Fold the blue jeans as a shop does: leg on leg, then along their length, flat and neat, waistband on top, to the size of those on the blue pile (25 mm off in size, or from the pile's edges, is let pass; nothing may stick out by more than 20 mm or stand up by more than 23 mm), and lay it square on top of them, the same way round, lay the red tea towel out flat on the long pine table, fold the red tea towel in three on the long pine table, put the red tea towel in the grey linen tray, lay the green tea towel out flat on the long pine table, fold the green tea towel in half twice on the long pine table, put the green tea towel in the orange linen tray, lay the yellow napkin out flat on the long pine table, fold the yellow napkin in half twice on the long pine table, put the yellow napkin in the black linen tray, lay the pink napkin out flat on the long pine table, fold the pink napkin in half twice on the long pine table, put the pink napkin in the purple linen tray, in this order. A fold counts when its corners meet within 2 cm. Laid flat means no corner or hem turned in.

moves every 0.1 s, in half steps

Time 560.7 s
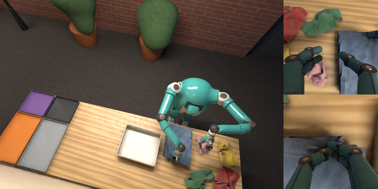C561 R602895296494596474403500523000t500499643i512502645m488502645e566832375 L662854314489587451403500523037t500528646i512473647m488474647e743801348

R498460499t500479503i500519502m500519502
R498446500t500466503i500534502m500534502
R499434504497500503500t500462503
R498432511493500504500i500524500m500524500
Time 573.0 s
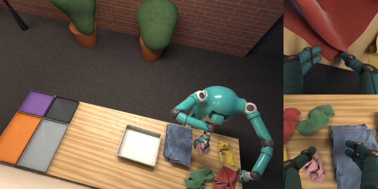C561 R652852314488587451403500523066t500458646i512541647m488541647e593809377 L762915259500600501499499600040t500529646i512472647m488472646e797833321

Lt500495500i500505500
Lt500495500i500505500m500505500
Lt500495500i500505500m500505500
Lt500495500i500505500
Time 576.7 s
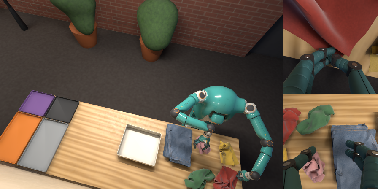C561 R652852314488587451403500523066t500458646i512541647m488541647e593809377 L763916259500600501499499600000t500497642i512502644m488500644e796834321

L499476502
L497452503
L493438504498498500500
L488436501499496506500
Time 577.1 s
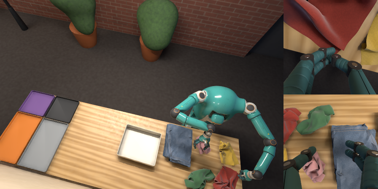C561 R652852314488586451403500523066t500458646i512541647m488541647e593809377 L761905260499600499498501600000t500497642i512502644m488500644e800828322

L483438498499492513500t500494497i500505498m500505498
L479440499500488516500
L475440500500488518500t500495497i500504498m500505498
L478452501500492516500t500500499i500501500m500502500
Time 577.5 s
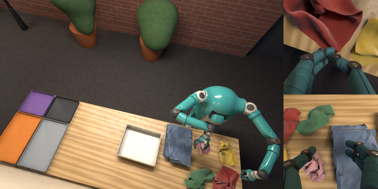C561 R652852314488587451403500523066t500458646i512541647m488541647e593809377 L756892260487599499490500600000t500498643i512501644m488499645e803823323

L482468500499494513500
L492486500t500496498i500503499m500504498
Lt500495497i500504498m500505497
Lt500495498
Li500503498m500504498
L500500500t500494497i500504498m500505498
Lt500496498i500503498m500504498
Li500502499m500503499
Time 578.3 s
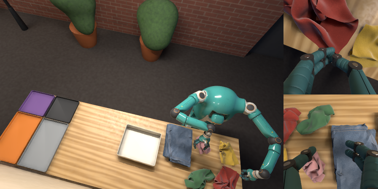C561 R652852314488587451403500523066t500458646i512541647m488541647e593809377 L755890260483599498488500599000t500499643i512500644m488499645e805822323

Lt500497499
Lt500496498i500503499m500504498
Lt500498499i500502499m500503498
Lt500501500i500500499m500501499
Lt500499499
Lt500495497i500504498m500505498
Lt500490494i500509496m500510495
Lt500489494
Lt500492496i500506497m500507496
Lt500494497i500504498m500505498
Lt500495498i500503499m500504498
hold
Lt500497499i500502499m500503499
Lt500501500i500499500m500499500
Lt500503501i500498500
Lt500502500i500499500m500500499
Lt500494497i500506498m500507497
Lt500490494i500509495m500510495
Lt500489494i500509495m500510495
Lt500495498i500504498m500505498
Lt500494497i500504498m500506498
Lm500505498
Lt500498499i500501500m500502499
Lt500499500i500501500m500501499
Li500501500
L500502500t500501500i500499500m500500499
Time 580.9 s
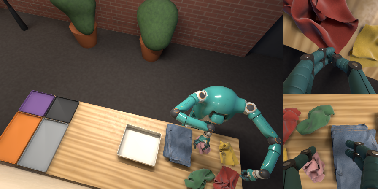C561 R652852314488587451403500523066t500458646i512541647m488541647e593809377 L755890260483599498488500599000t500499643i512500645m488499645e805822323

L504510501501502498500t500511502i500489501m500491501
L511522502500504492500t500524503i500482502m500481502
L517534502501508487500t500529503i500476502m500476502
L521540501501510485500
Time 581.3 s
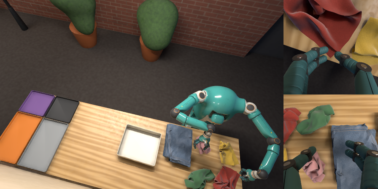C561 R652852314488587451403500523066t500458646i512541647m488541647e593809377 L758895260490599499493500600023t500521645i512483647m488481647e803823323

L523544503500510484500t500514500i500484500m500486500
L521540503501508485500
L517530502502506489500i500494500
L511518502500504492500
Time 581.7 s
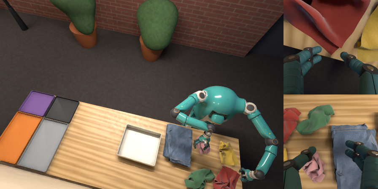C561 R652852314488587451403500523066t500458646i512541647m488541647e593809377 L762902261499600500498500600043t500531645i512471646m488471647e801826322

hold
hold
hold
L500502498500502500500t500498500i500501500m500501500
L501504498500506500500t500493499i500505499m500505499
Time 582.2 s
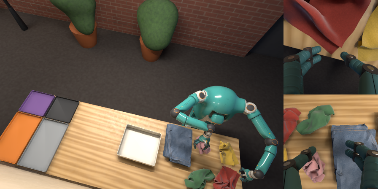C561 R652852314488587451403500523066t500458646i512541647m488541647e593809377 L762903261500600500499500600043t500531645i512471647m488471647e801826322

L503508497500508500500t500497500i500503500m500503500
L503514495500512500500t500494499i500505499m500505499
L503518497500514500500t500486496i500512497m500512497
L503520497500512500500t500497500i500502500m500502500
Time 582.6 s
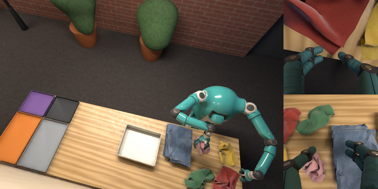C561 R652852314488587451403500523066t500458646i512541647m488541647e593809377 L763906260500600500508500600028t500522644i512477645m488477645e800828322

L503522497500512500500t500504501i500498501m500498501
L501526498500512500500t500508503
L502528500500508500500
L500530500500504500500
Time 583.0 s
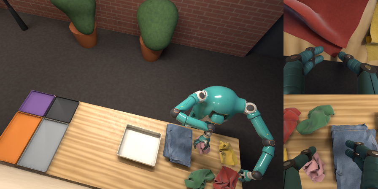C561 R652852314488587451403500523066t500458646i512541647m488541647e593809377 L763911260500600500515500599033t500526645i512476646m488476646e799831322

L500526500
L500520498
L500510498
L500504500
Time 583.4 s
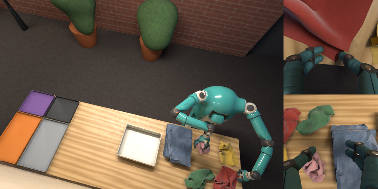C561 R652852314488587451403500523066t500458646i512541647m488541647e593809377 L763915259500600500516500599034t500526646i512476646m488475646e797834322

hold
hold
Li500499500
hold
hold
Li500499501
hold
hold
L500506500
Lt500500499
L500504500
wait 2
Lt500497500i500503500m500504500
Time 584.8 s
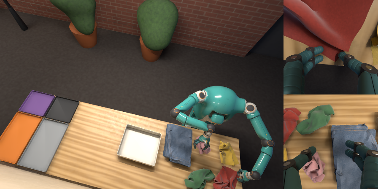C561 R652852314488587451403500523066t500458646i512541647m488541647e593809377 L763915259500600500516500599034t500526645i512476646m488475646e797834322

Lt500497501i500505500
Lt500497501m500505500
L500506502t500496500i500504500m500505500
Lt500495500i500504500m500504500
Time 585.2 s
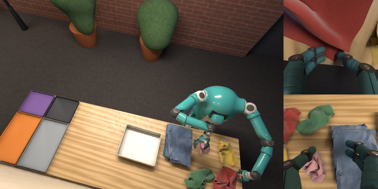C561 R652852314488587451403500523066t500458646i512541647m488541647e593809377 L763915259500600500516500599025t500522645i512480646m488481646e797834322

Li500504500m500505500
Lt500496500i500504500m500505500
Lt500496500i500504500
Lt500496500i500504500m500505500
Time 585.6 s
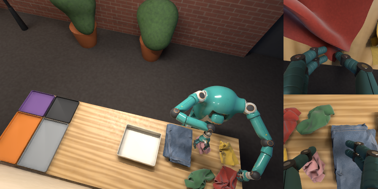C561 R652852314488587451403500523066t500458646i512541647m488541647e593809377 L763915259500600500516500599016t500518645i512484646m488486646e797834322

L502504500t500496500i500504500m500505500
Lt500496500i500504500m500505500
Lt500496500i500504500m500505500
L502506500t500496500i500504500m500505500
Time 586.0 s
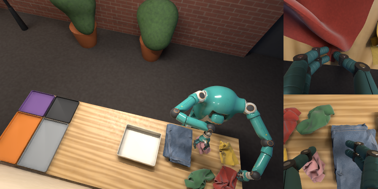C561 R652852314488587451403500523066t500458646i512541647m488541647e593809377 L763915259500600500516500599007t500514645i512488646m488491647e797834322

Lt500496501i500504501m500505500
Lt500496501i500504501m500506500
Lt500496500i500505500m500506499
Lt500495500i500506500m500506500
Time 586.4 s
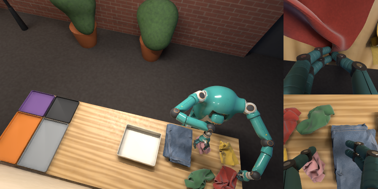C561 R652852314488587451403500523066t500458646i512541647m488541647e593809377 L763915259500600500516500599000t500509645i512493647m488497647e797834322

L500506500t500495500i500506500
Lt500500499i500506500
L500506502t500493497i500506497m500505497
Lt500483491i500514493m500512493
